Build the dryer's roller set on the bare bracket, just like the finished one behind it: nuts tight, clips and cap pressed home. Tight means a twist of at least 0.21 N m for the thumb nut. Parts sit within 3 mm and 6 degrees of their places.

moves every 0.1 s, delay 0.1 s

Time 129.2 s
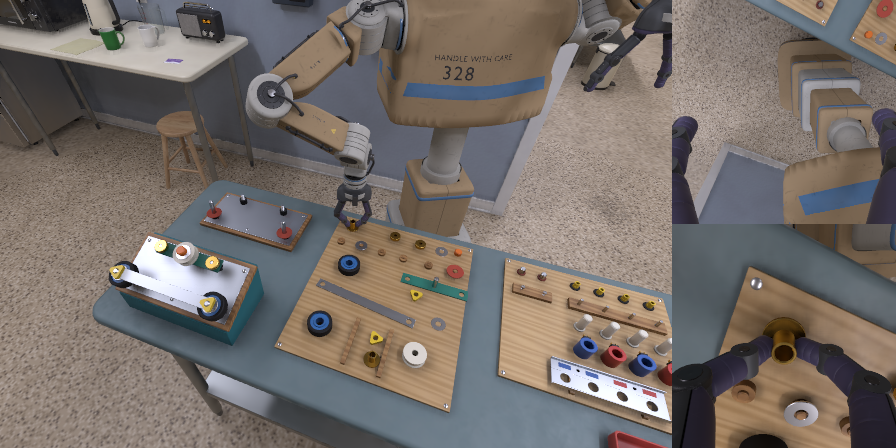C545 R515685433500600500600500501012t500485645i500514646e467589428 L646577423500600500401500489126t500575646i500426647e689510456

R501491502
R500486501
R499480500
R495476501
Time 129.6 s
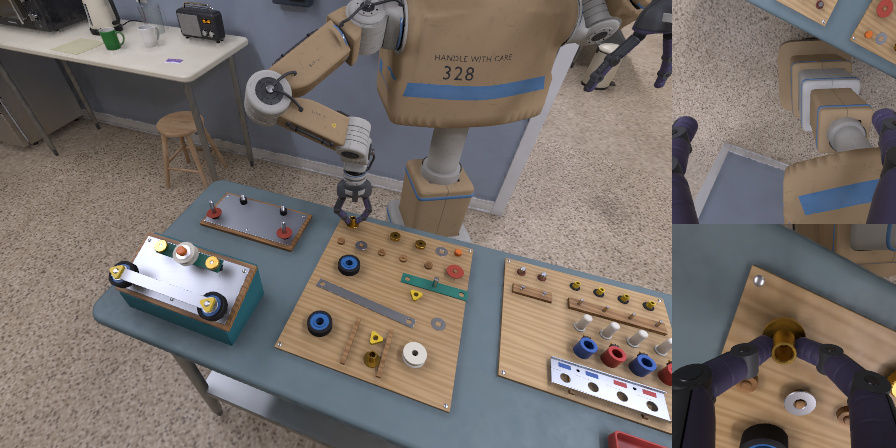C545 R515680433500600500600500501012t500485645i500514646e467586428 L646577423500600500401500489126t500575646i500426647e689510456

R488474501500501501500
R480474500500503500500
R474476499500505500500
R468480500500506500500
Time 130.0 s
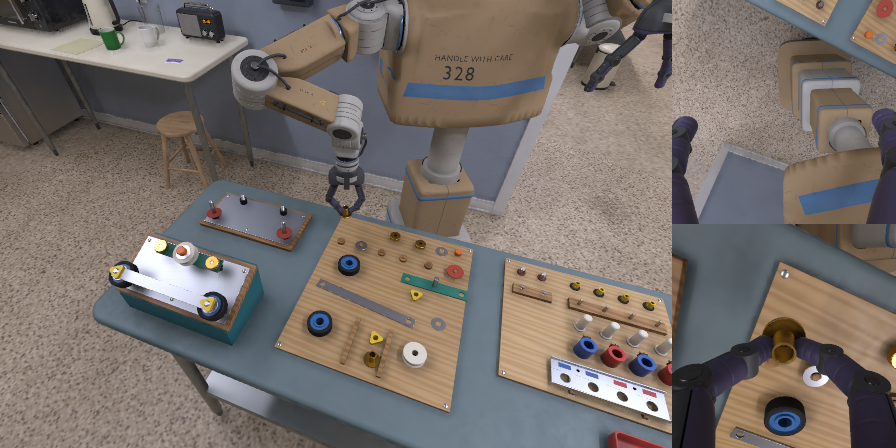C545 R506669433500600500600500497012t500485645i500514646e458578436 L646577423500600500401500489126t500575646i500426647e690510456

R464484502500507500500
R462486503500507501500
R462488503500507501500
R460489503500507501500
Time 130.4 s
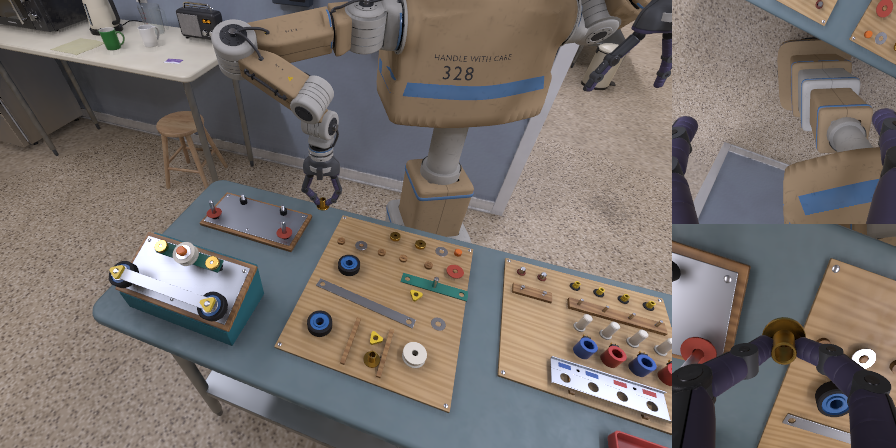C545 R487663434500600500599500485012t500485645i500514646e448571458 L646577423500600500401500489126t500575646i500426647e689510456

R459491504500506500500
R459495505500506500500
R460497504500507501500
R461498504500507501500
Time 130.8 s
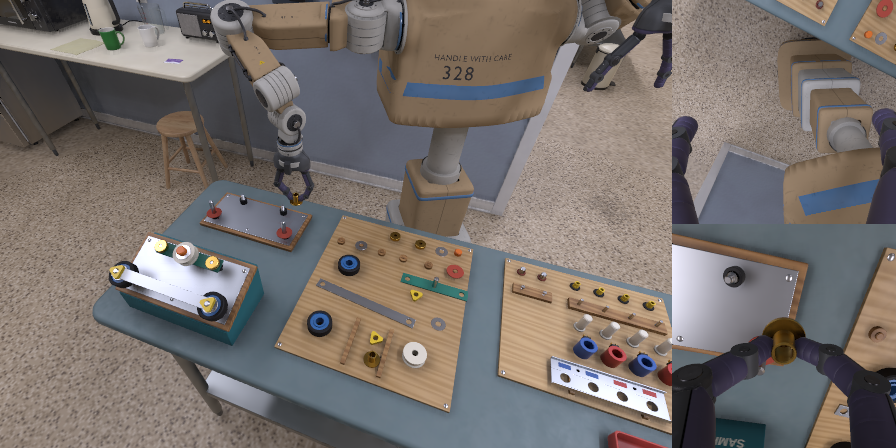C545 R471661435501600500597499477012t500485645i500514646e446567475 L646577423500600500401500489126t500575646i500426647e690510456

R460498504500507501500e501499521
R459498504500507501500 Le500498498
R459498505500507501500e501500514
R459499506500507501500 Le500498498
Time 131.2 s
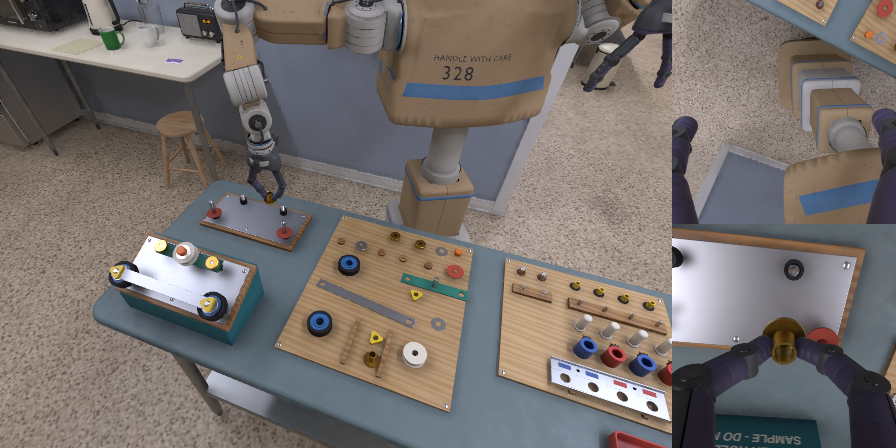C545 R453661436500600500594500466012t500485645i500514646e447566483 L646577423500600500401500489126t500575646i500426647e689511456

R460499508500507501500e501502508
R460499508499507501500 Le500498498
R460501508499507501500e500503500
R460500506500506501500
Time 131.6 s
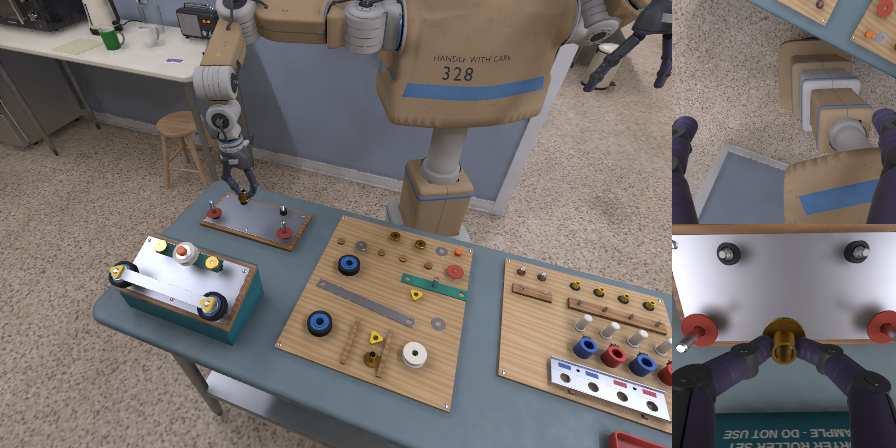C545 R432662440501600500590499456012t500485645i500514646e447566485 L646577423500600500401500489126t500575646i500426647e690510456

R462500505500506501500
R466501506500504501500
R471502505
R477504505
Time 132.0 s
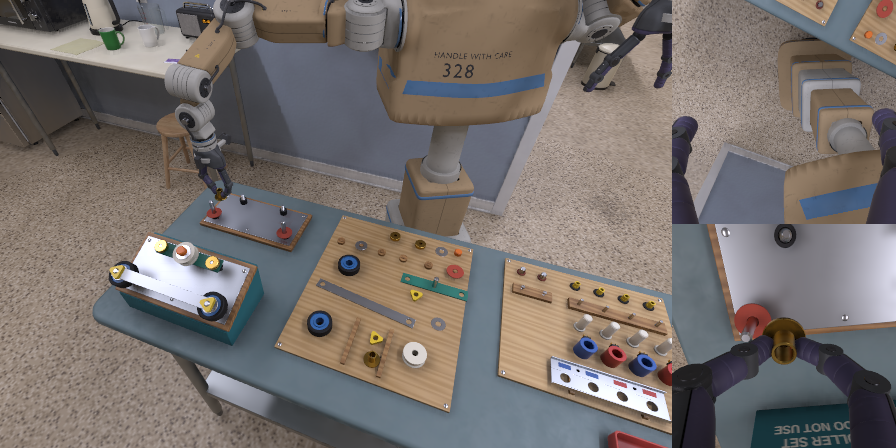C545 R419663442501600500588499452012t500485645i500514646e446566480 L646577423500600500401500489126t500575646i500426647e690510455

R483505504
R488504503
R493502502
R498500502
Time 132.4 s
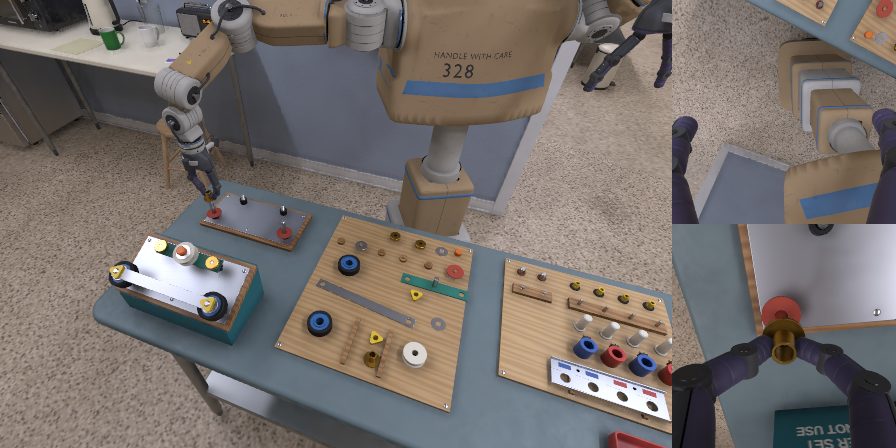C545 R413666443500600500588500452012t500485645i500514646e446567476 L646577423500600500401500489126t500575646i500426647e690510456

hold
hold
R501498501
hold
R501500501
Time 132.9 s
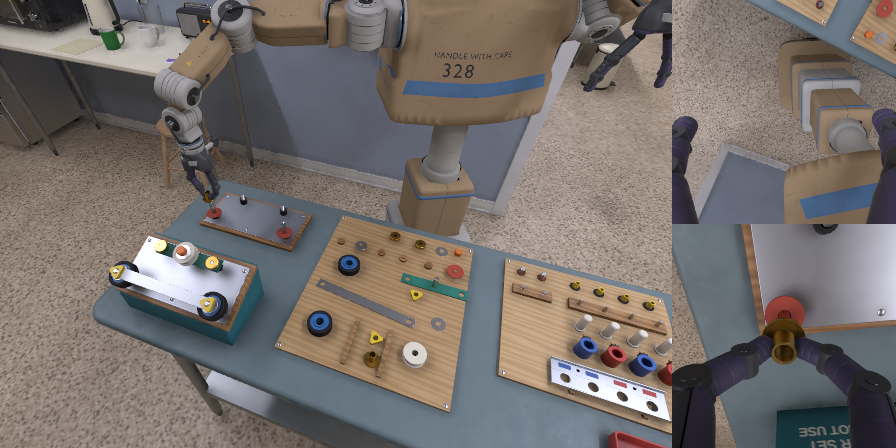C545 R413666443500600500588500452012t500485645i500514646e446567476 L646577423500600500401500489126t500575646i500426647e690510456

R501502501
R501503502
R501503502
R501503501
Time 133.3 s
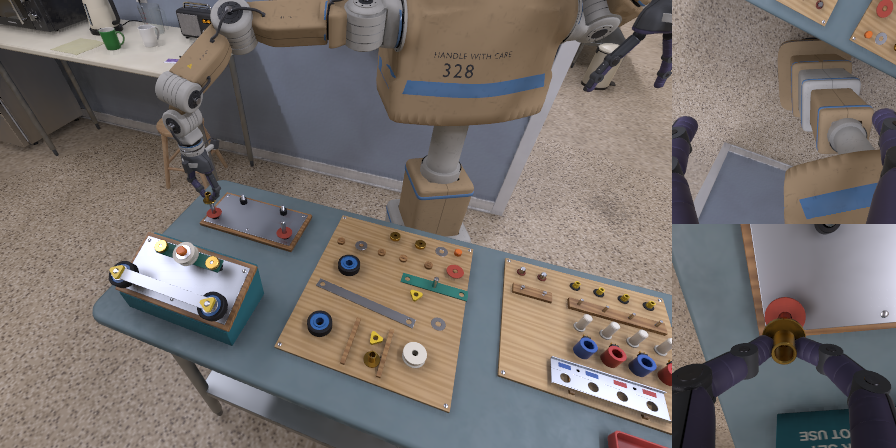C545 R413668443500600500588500452012t500485645i500514646e446567475 L646577423500600500401500489126t500575646i500426647e690510456

R501503501
R501504501
R501504502
R501503501
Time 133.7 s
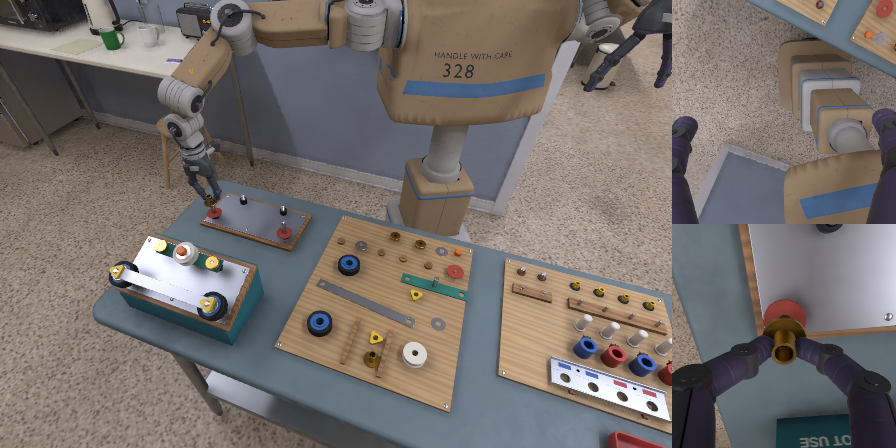C545 R413670443500600500588500452012t500485645i500514646e446568473 L646577423500600500401500489126t500575646i500426647e690510456

R501503501
R501503501
R501503501
R500503501
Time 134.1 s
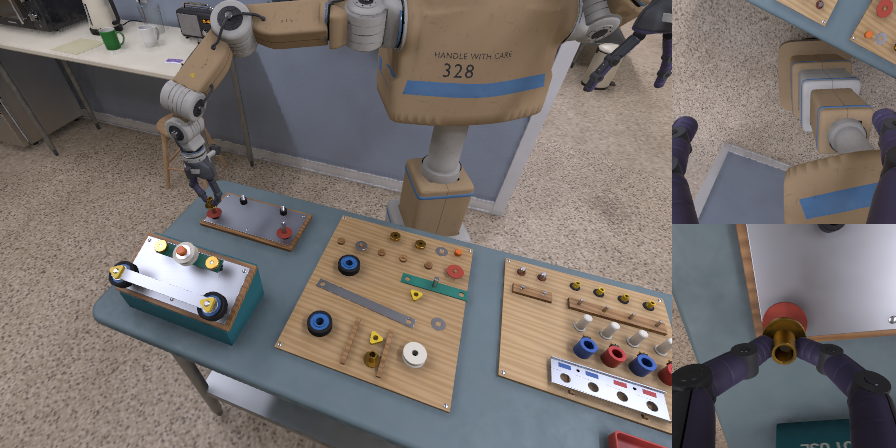C545 R413673443500600500588500452012t500486645i500514646e446568472 L646577423500600500401500489126t500575646i500426647e690510456

R500503501
R501503501
R501504502
R500504502
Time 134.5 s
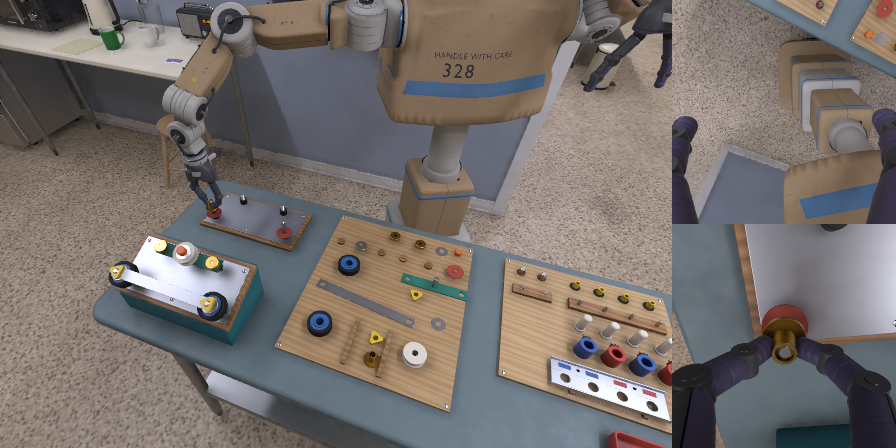C545 R413675443500600500588500452012t500486645i500514646e446569471 L646577423500600500401500489126t500575646i500426647e690510456

R500503502
R500503501
R501503501
R501503501
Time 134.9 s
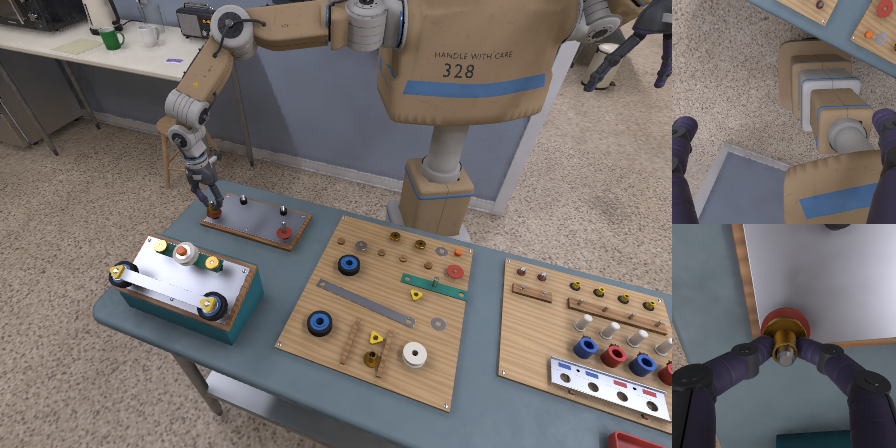C545 R413677443500600500588500452012t500486645i500514646e446570469 L646577423500600500401500489126t500575646i500426647e690510456

R501504501
R501504501
R501503501
hold
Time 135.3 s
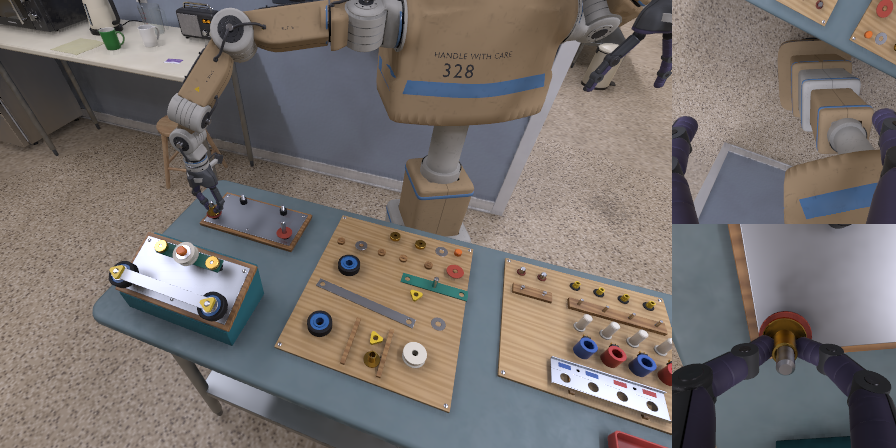C545 R413679443500600500588500452012t500486645i500514646e447570468 L646577423500600500401500489126t500575646i500426647e690510456

R501497501
hold
hold
hold
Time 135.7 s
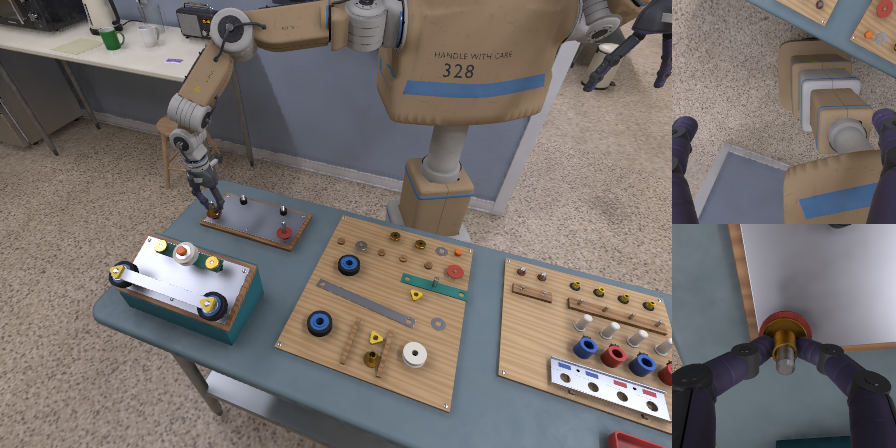C545 R413679443500600500588500452012t500486645i500514646e447570468 L646577423500600500401500489126t500575646i500426647e690510455

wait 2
Rt500505498i500493497
Rt500501500i500499500
Rt500498500i500502500
Rt500496500i500504500
Rt500489500i500510500
Rt500490500i500510500
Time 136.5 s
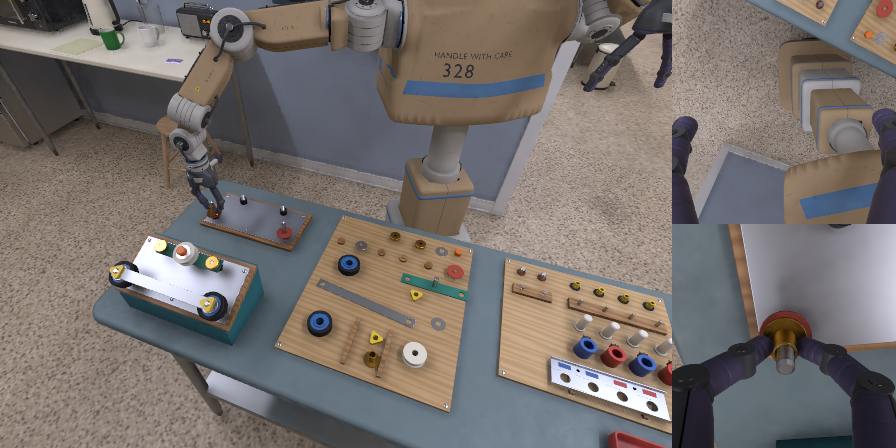C545 R413679443500600500588500452026t500478645i500521646e447570468 L646577423500600500401500489126t500575646i500426647e690510456

Ri500507500
Rt500498500
R501495502
R501490502
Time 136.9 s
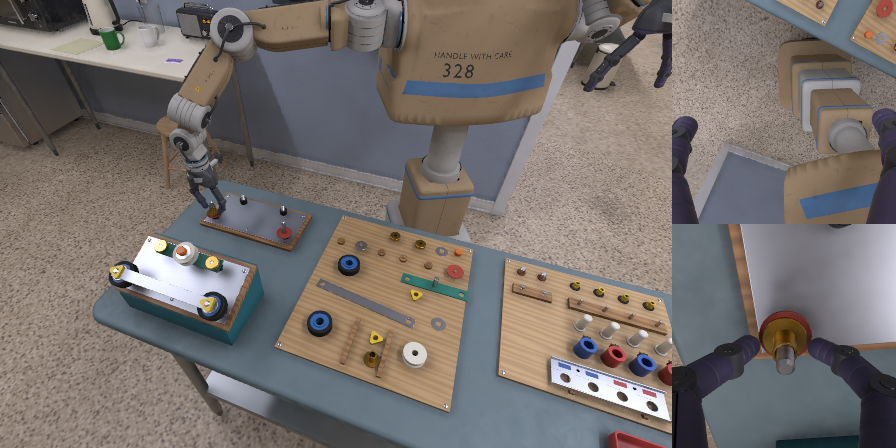C545 R413678443500600500588500452035t500474645i500526646e446570469 L646577423500600500401500489126t500575646i500426647e690510456

R501484501
R501481501
R501481501
R502483501
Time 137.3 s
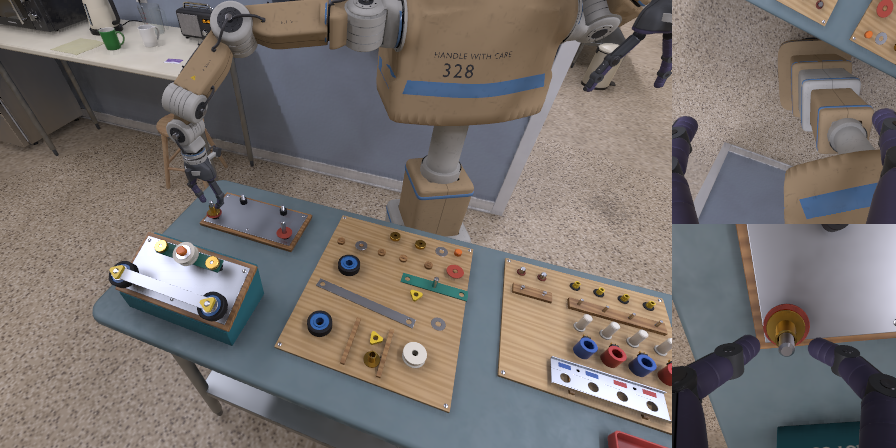C545 R412671443500600500588500452035t500474645i500526646e446568473 L646577423500600500401500489126t500575646i500426647e690510456

R501488501
R501493501
R501497501
hold
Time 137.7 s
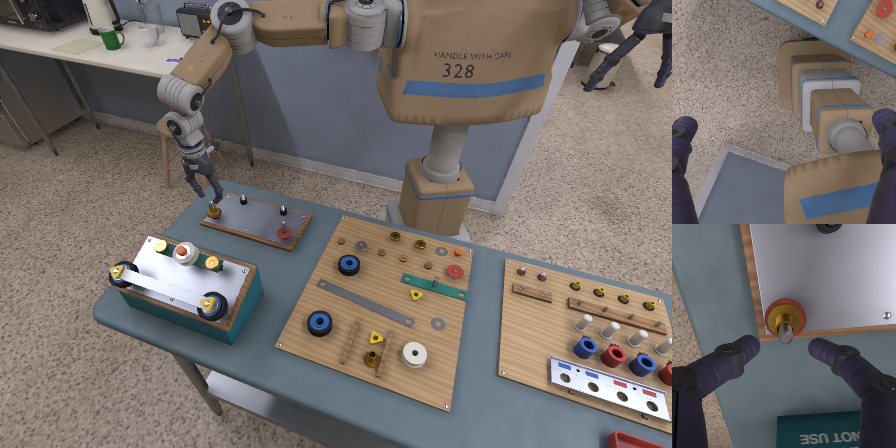C545 R413669443500600500588500452035t500474645i500526646e446567474 L646577423500600500401500489126t500575646i500426647e690510455

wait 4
R502498501
hold
hold
R504496500t500493500i500507500
R507494498t500481500i500518500
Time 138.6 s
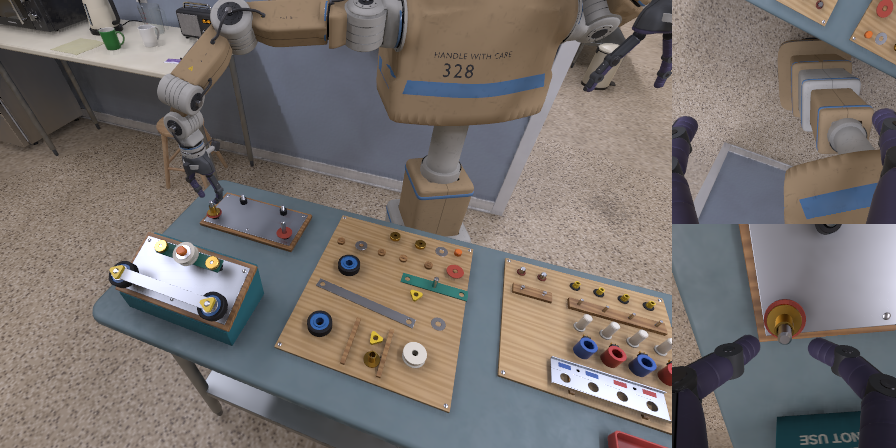C545 R413668443500600500588500452038t500473646i500527646e446567475 L646577423500600500401500489126t500575646i500426647e690510456

R512491496
R516489494t500489500i500512500
R522490492500498500500
R529493489500496500500
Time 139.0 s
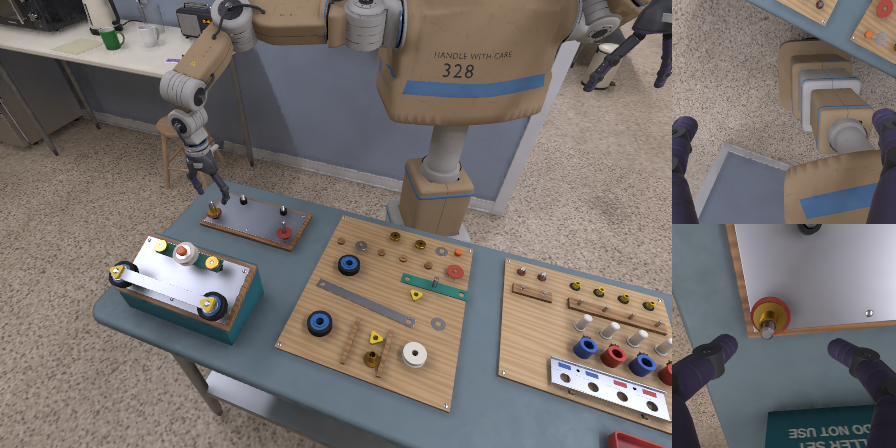C545 R418665440500600500588500452070t500456646i500543646e446566478 L646577423500600500401500489126t500575646i500426647e690510456

R535495486500494500500
R539497484500494499500
R541499483500494499500
R541500483500493499500
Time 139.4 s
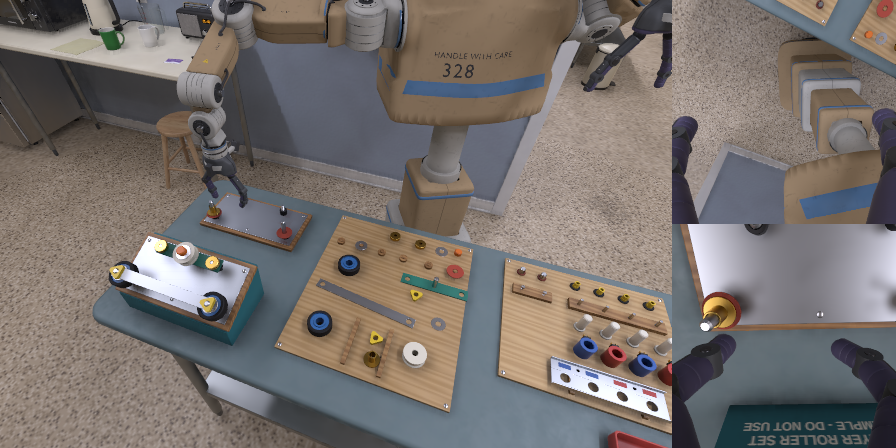C545 R436664432499600500592501461071t500456646i500544646e446566477 L646577423500600500401500489126t500575646i500426647e690510455

R540500482500493500500
R540500482500494500500
R540500483500494499500
R540499483500493499500
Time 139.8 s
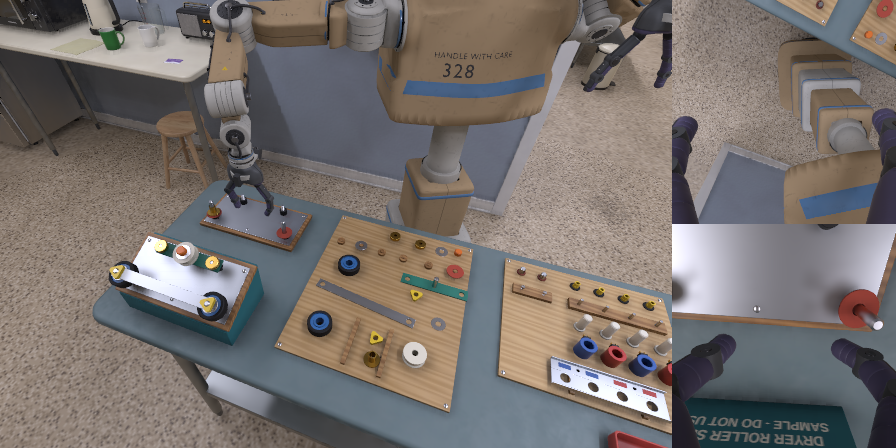C545 R453665424499600500595501470071t500456646i500544646e446567469 L646577423500600500401500489126t500575646i500426647e690510455

R539499483500493499500
R538500484500494500500
R539500484500494500500
R540500483500494499500
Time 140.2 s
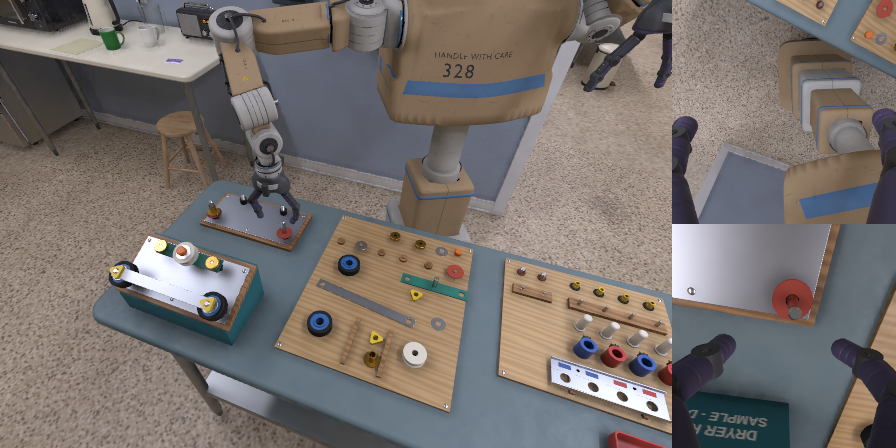C545 R470665416499600500598501480071t500456646i500544646e449570456 L646577423500600500401500489126t500575646i500426647e690510456

R540500483500494499500
R541500482499493500500
R539501482499493500500
R539502483500494500500e521504463
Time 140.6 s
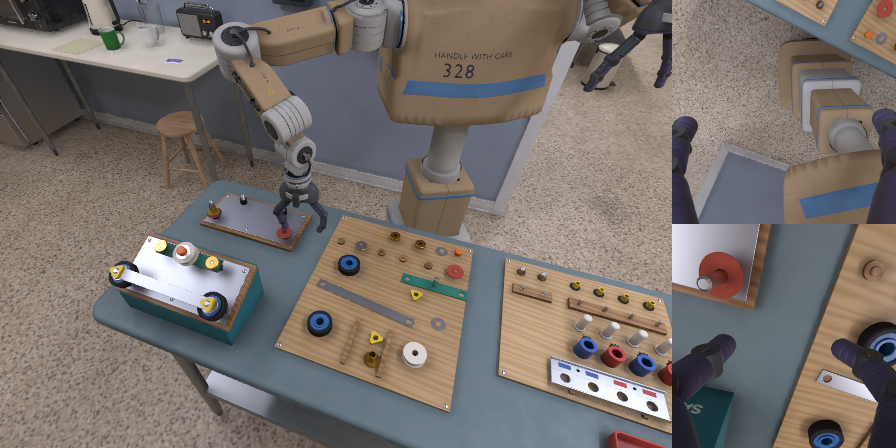C545 R485666408499600500599500489071t500456646i500544646e455573441 L646577423500600500401500489126t500575646i500426647e690510456

R538507484500494500500
R535512485500494500500
R531515487500494499500
R527515489499495499500
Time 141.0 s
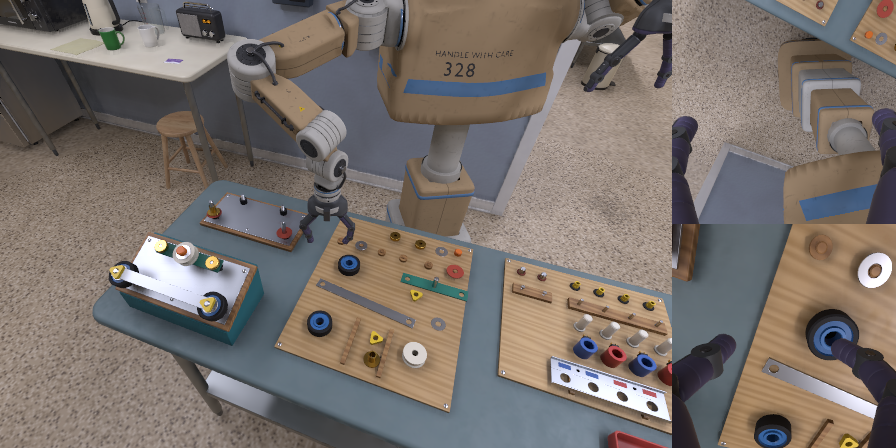C545 R501671401500600500600500497071t500456646i500544646e465577427 L646577423500600500401500489126t500575646i500426647e690509455

R522513492499497500500
R516510495
R512507497
R508504498
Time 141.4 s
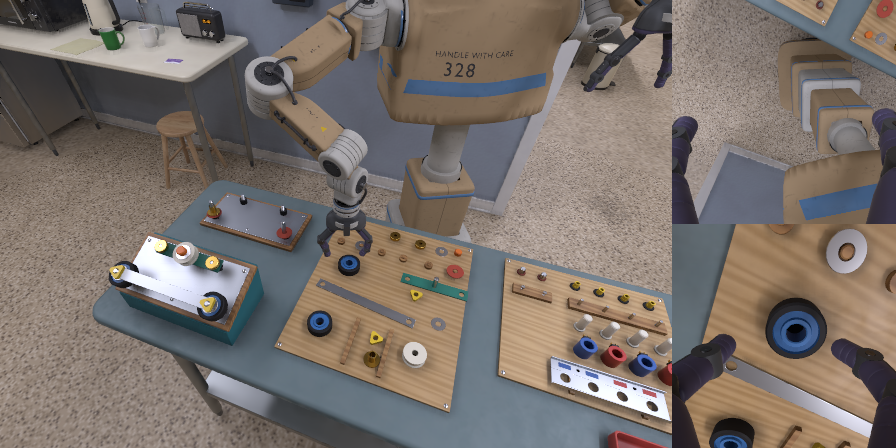C545 R509677397500600500600500501071t500456646i500544646e471581422 L646577423500600500401500489126t500575646i500426647e690509455

R504501499
hold
hold
hold
hold
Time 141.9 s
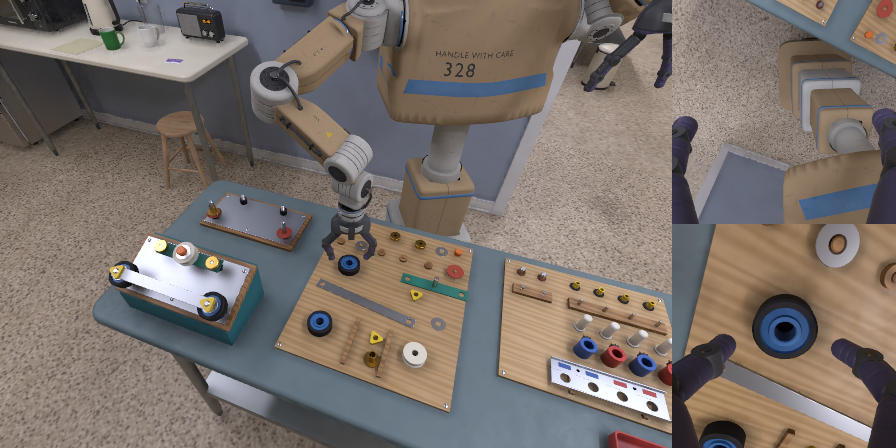C545 R511678396500600500600500501071t500456646i500544646e472581421 L646577423500600500401500489126t500575646i500426647e690509455

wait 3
R500501502
R501505502
R501508502
R501510502
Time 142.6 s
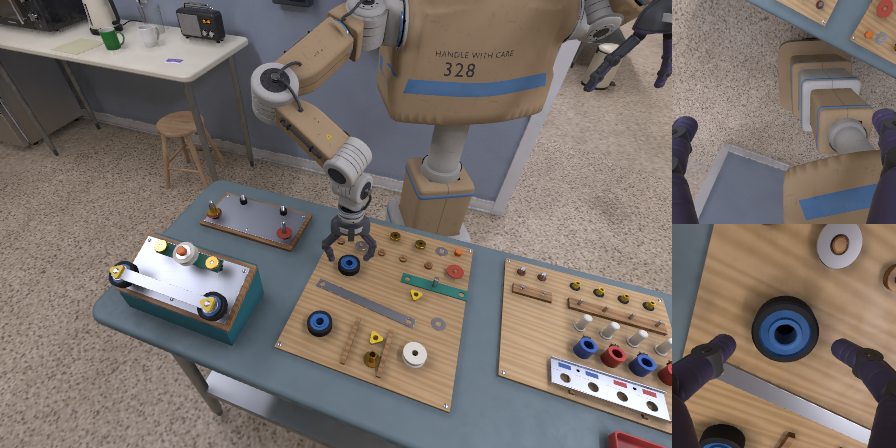C545 R511681396500600500600500501071t500456646i500544646e473583421 L646577423500600500401500489126t500575646i500426647e690509455

R501511502
R501511502
R501508501
R501505501
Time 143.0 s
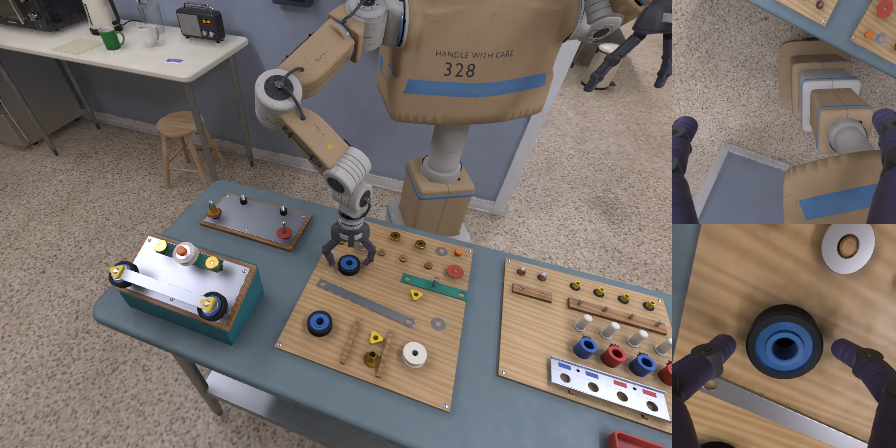C545 R511685396500600500600500501071t500456646i500544646e474586421 L646577423500600500401500489126t500575646i500426647e690509455

R501503501
hold
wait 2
Rt500505500i500495500
hold
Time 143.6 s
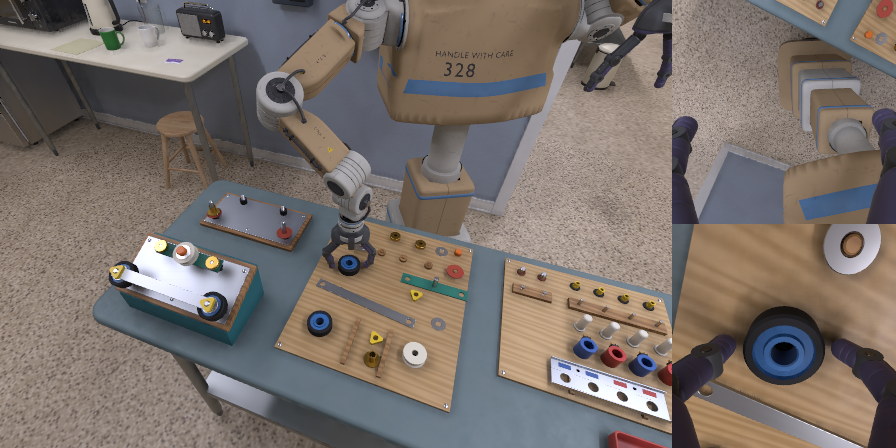C545 R511686396500600500600500501070t500457646i500543647e474586421 L646577423500600500401500489126t500575646i500426647e690509455

Rt500505500i500495500
Rt500505500i500495500
Rt500505500i500495500
Rt500505500i500495500
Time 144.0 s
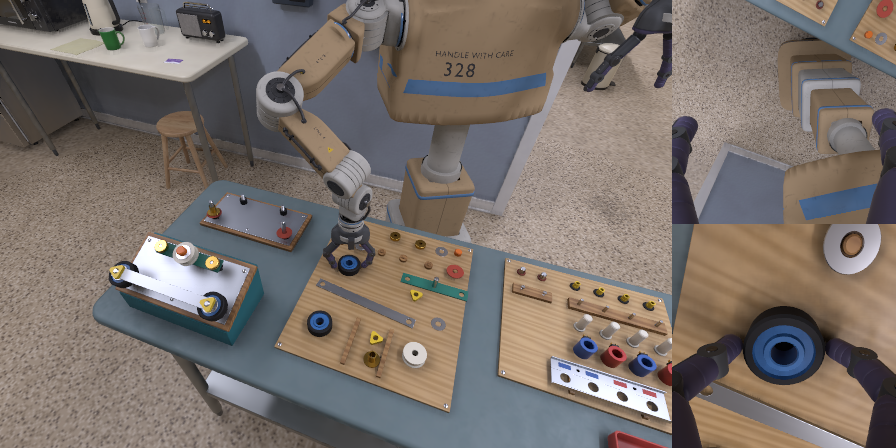C545 R511686396500600500600500501057t500463646i500537647e474586421 L646577423500600500401500489126t500575646i500426647e690509455

Rt500505500i500495500
Rt500502500i500497500
Rt500506499i500489498
Rt500511498i500482496
Rt500514497i500479495
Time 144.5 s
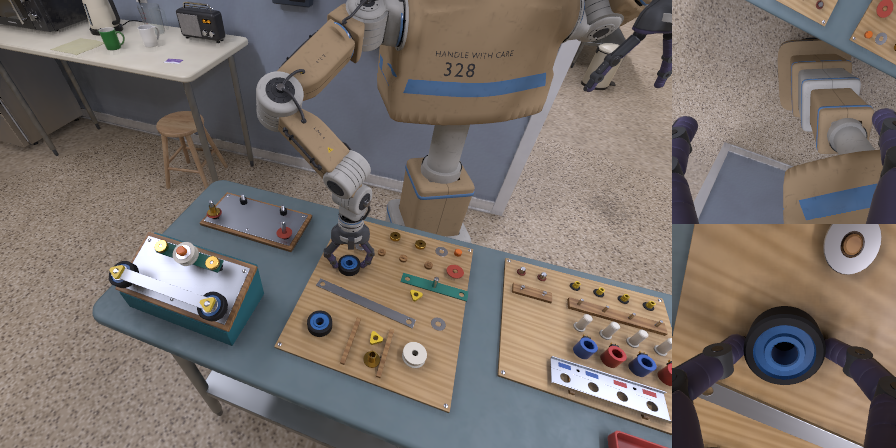C545 R511686396500600500600500501052t500465646i500534646e474586421 L646577423500600500401500489126t500575646i500426647e690509455

Rt500515497i500479495
hold
hold
R501495501
R501491501
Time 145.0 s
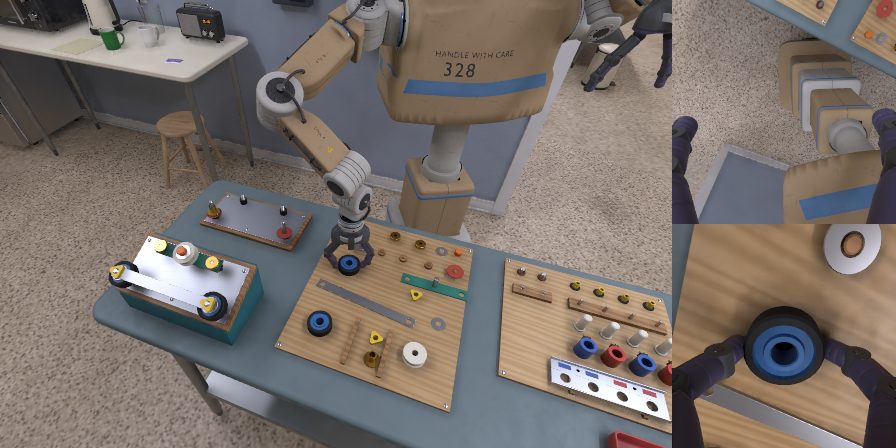C545 R511686396500600500600500501051t500466646i500534646e474586421 L646577423500600500401500489126t500575646i500426647e690509455

R500486501
R500483502e497489498
R498480504
R495476506
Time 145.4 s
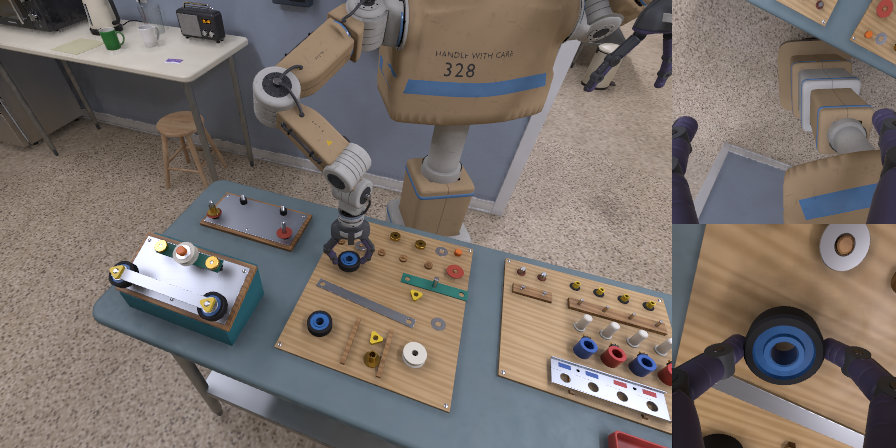C545 R511679397500600499600500501051t500466646i500534646e472582421 L646577423500600500401500489126t500575646i500426647e690510456

R491473510500501500500
R487474515501503500500
R480475519501505500500
R475479521500506500500
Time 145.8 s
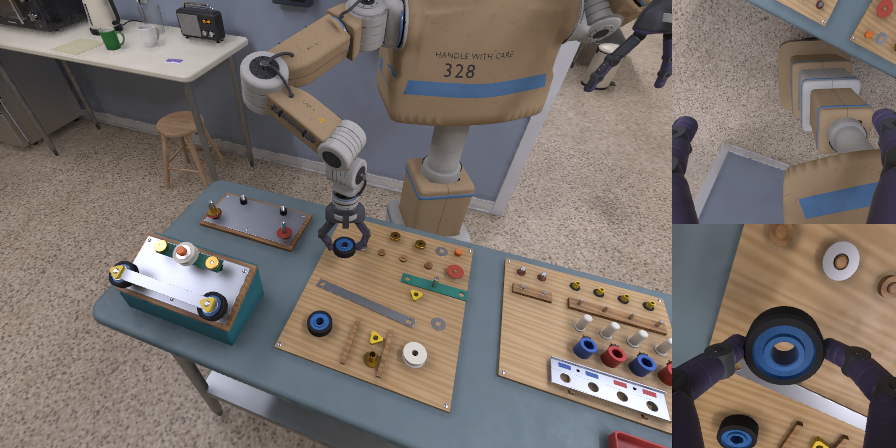C545 R506670401500600500600500498051t500466646i500534646e464576428 L646577423500600500401500489126t500575646i500426647e690509456

R472483521500506500500
R471486520501506500500
R469488520501506500500
R467490520500506501500
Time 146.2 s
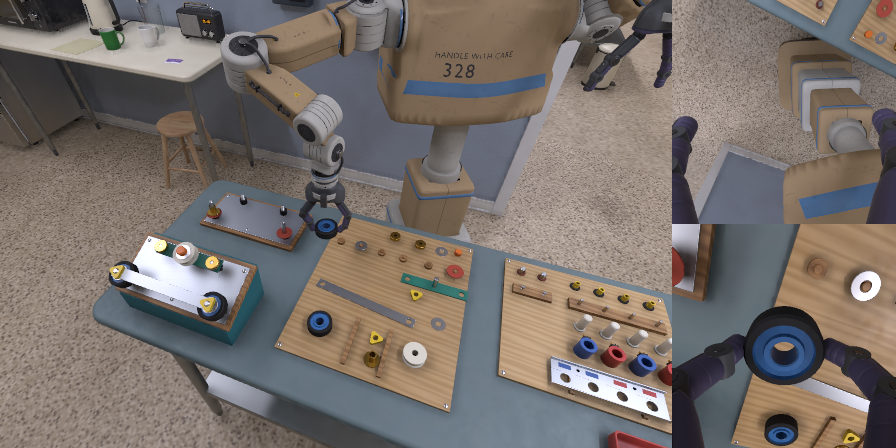C545 R491662411500600500599499488051t500466646i500534646e454571442 L646577423500600500401500489126t500575646i500426647e690509455

R466492519500506501500
R466494519500506500500
R465496519500506500500
R465497517501506500500
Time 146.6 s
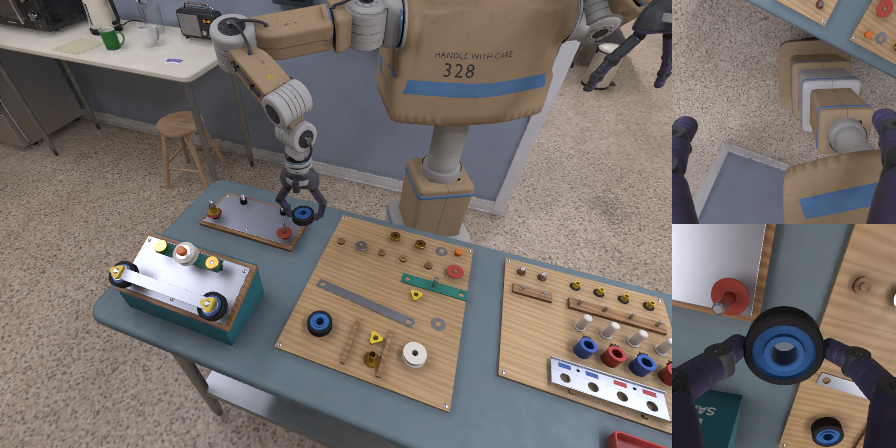C545 R475660420500600499598500478051t500466646i500534646e448568459 L646577423500600500401500489126t500575646i500426647e690510455

R465497515501506501500
R464498515500506501500
R464499516500506501500e497498527
R465499516500506500500
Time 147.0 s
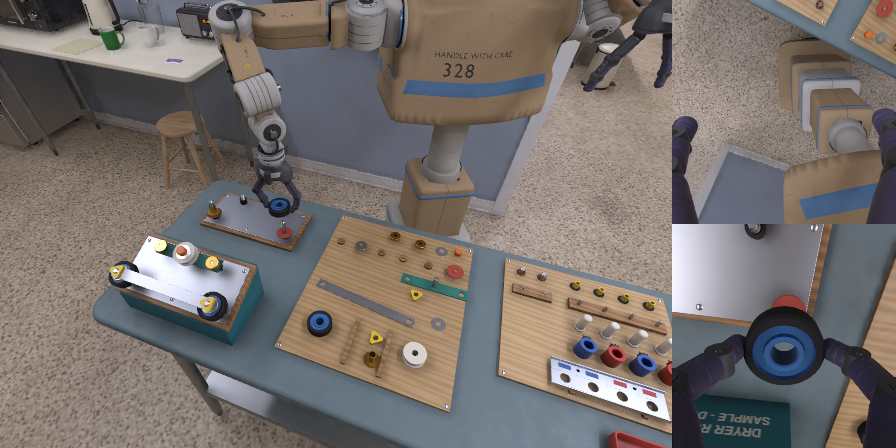C545 R459660426500600500595500470051t500466646i500534646e446566471 L646577423500600500401500489126t500575646i500426647e690510456

R464498514500506500500
R463498513500506501500
R463500514500506501500e500500513
R464500515500506501500 Le500498497
